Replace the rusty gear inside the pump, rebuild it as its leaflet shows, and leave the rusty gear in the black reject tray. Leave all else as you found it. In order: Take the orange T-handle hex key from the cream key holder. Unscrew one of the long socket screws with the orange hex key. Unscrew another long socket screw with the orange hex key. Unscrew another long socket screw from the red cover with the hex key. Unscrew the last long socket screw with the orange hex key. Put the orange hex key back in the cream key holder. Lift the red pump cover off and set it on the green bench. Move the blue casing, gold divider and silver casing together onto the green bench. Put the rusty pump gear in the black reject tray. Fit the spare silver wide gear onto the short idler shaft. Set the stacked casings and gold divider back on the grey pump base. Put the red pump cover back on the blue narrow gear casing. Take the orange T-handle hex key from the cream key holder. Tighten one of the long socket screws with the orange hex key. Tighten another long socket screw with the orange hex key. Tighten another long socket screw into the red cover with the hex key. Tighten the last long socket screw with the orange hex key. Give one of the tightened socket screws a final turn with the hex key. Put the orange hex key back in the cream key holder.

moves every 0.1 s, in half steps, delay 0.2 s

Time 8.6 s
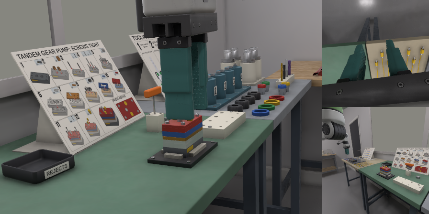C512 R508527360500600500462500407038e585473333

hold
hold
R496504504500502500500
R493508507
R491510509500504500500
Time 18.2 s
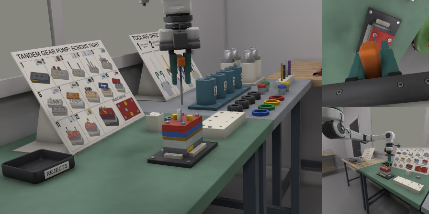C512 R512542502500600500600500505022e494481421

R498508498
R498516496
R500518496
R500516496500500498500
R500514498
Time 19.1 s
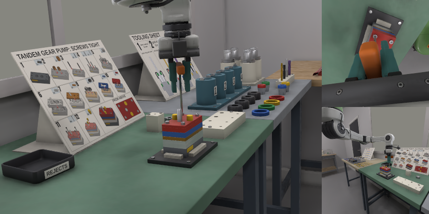C512 R511547502501600500600499505022e495484421

R500502500500440500500e500502498
R500502500500412500500
R500502500500392502500
R500502500500380500500
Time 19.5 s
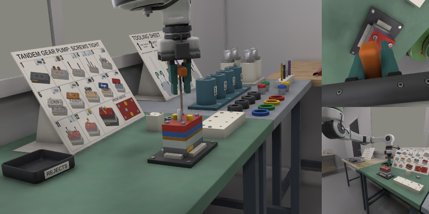C512 R511548501501600500596499527022e495485421

R500502500502378500500e504518498
R500502500500380500500
R500502500500380500500
R500502500500380500500e504520500
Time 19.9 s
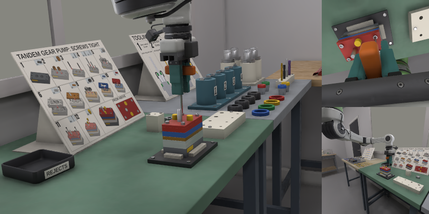C512 R511548501500600500544499590022e495488420

R500502500500378502500
R500502500500378500500
R498502500500380500500e506526501
R498502500500380500500
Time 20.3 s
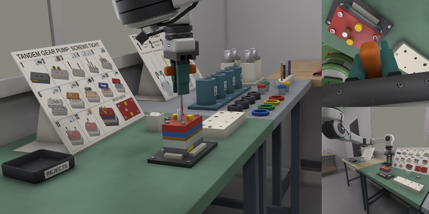C512 R511548502499600500448499586022e497494420

R498502500500378500500e506524501
R500502500500378502500
R500502500500380502500
R500502500500380500500e510532503
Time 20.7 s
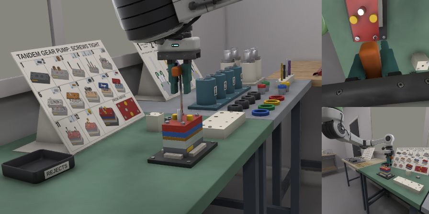C512 R511548502500600500403500525022e497498421

R498502498502380500500
R500502498500380500500e510530503
R500502500500378500500
R500502500500378500500
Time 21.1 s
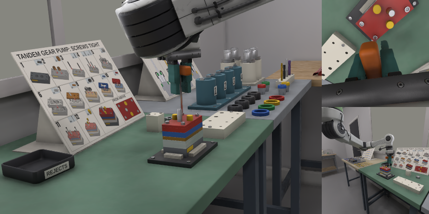C512 R511548502499600500426500432022e500506421

R500502500500380500500e515536506
R500502500500380500500
R500502500500378500500
R500502498500378500500e521540508
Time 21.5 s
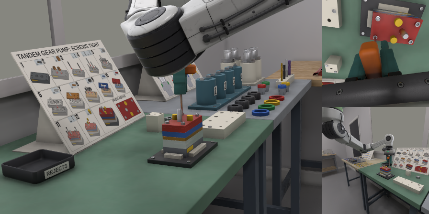C512 R511548502500600499495499400022e502512423

R500502498502382500500e517528504
R500502500500400500500e500500496
R500502500500422500500e487476491
R500502500500456500500
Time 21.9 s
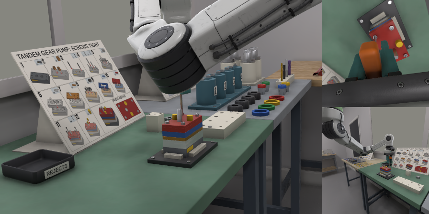C512 R511548501500600500574500433022e506519425

R500502500500484500500
Re498494498
hold
hold
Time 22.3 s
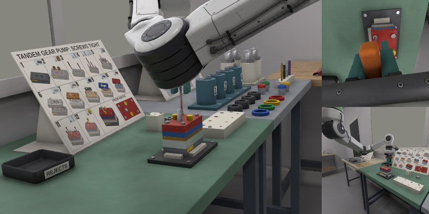C512 R511548501501600500593499464022e505516424

R500496500500510500500e490480497
R500490500500522502500e479458492
R500486500500542502500e471432489
R500486500500564500500e469416489
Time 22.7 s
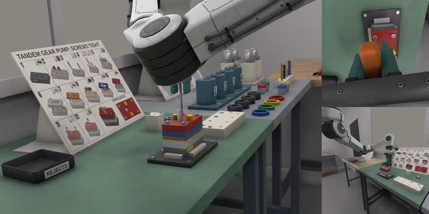C512 R511548501501600500592499462022e503514423

R500488500500588498500e477430493
R500490500500606498500e487454495
R502494500500614500500e492468497
R500498500500616500500
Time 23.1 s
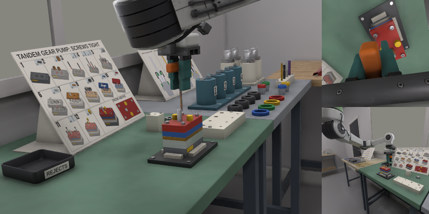C512 R511545502500600499566500425022e498499421

R500500500500618500500
R500498500500618500500e496478498
R500498500500616500500
R500498500500616500500e496476500
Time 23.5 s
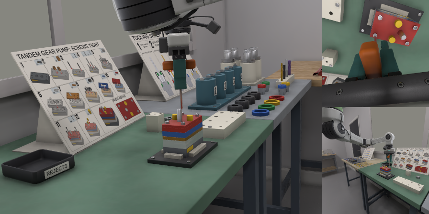C512 R511545502500600500486500401022e496494421

R500500500500618500500
R500500500500618500500
R500500500500616500500e496478498
R500498500500616500500
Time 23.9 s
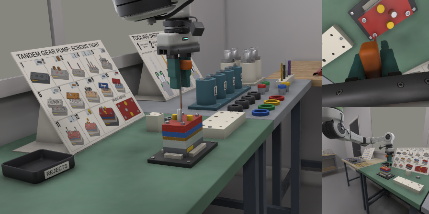C512 R511545502500600500415500447022e495489421

R502498500500618500500
R500498500500618500500e498482498
R500498500500618502500
R500500500500616502500
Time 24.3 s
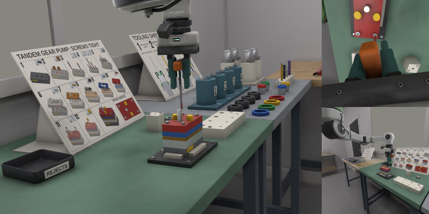C512 R511545502500600500405500530022e495486421

R502500500500616500500
R500498500500618500500
R500498500500618500500
R500500500500618500500
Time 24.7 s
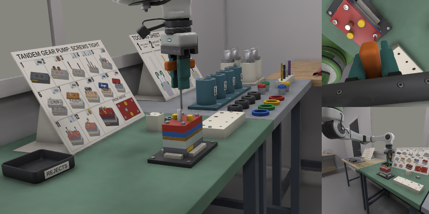C512 R511545502500600500461499592022e495483420

R502500500500618500500
R502498500500614500500e498484500
R500498500500598500500
R500498500500576500500
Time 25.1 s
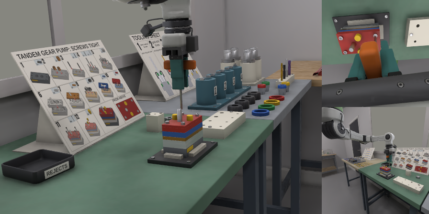C512 R511545501500600501546500589022e494482420

R500500500500542500500
R500500500500514500500
hold
hold
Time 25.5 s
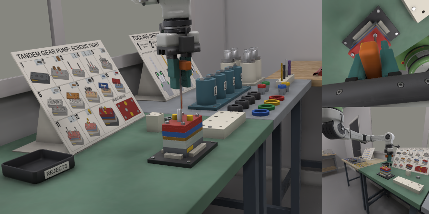C512 R511544501500600500586500551022e494480421

R502508500
R502518500
R500518500
R500510500500496500500
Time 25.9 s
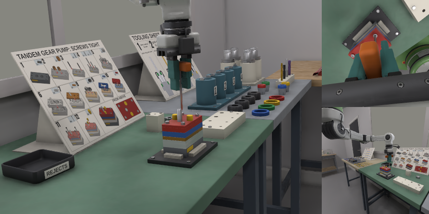C512 R511546501500600500587499550022e494481421

R500504500500472500500
R500502500500442500500e500500500
R500502500500410500500
R500502500500390500500
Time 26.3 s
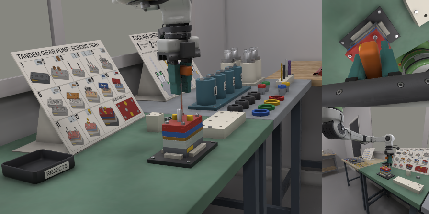C512 R511548501500600500574499567022e494483421

R500502500500382500500
R500502500500380500500e502512498
R500502500500378500500
R500502500500378500500
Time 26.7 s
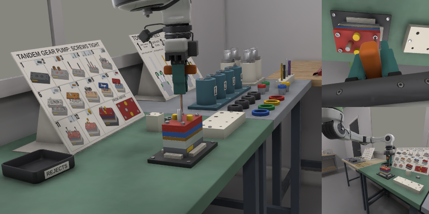C512 R511548502500600500511500599022e495485420

R500502500500380500500
R500502500500380500500e504520502
R500502500500380500500
R500502500500380500500e504518502
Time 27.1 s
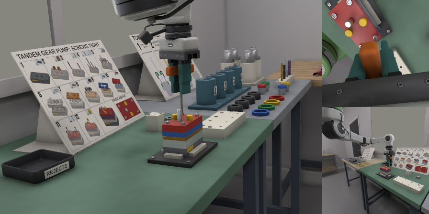C512 R511548502500600500430500571022e495489420

R500502500500378500500
R500502500500378500500
R500502500500380500500e506526501
R500502500500380500500
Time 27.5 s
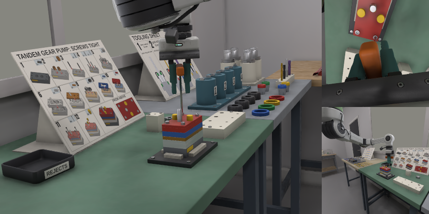C512 R511548502500600500402500479022e497495421

R500502500500380500500e506524499
R500502500500380500500
R500502500502380500500
R500502500502378500500e510530499
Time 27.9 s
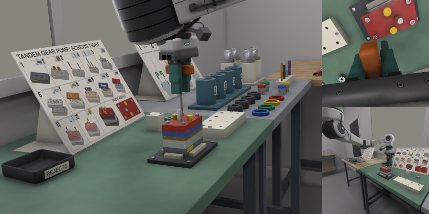C512 R511548502500600500444499417022e498498421

R500502500500378500500
R500502500500380500500
R500502500502380500500e514538502
R500502500502382500500e510528501
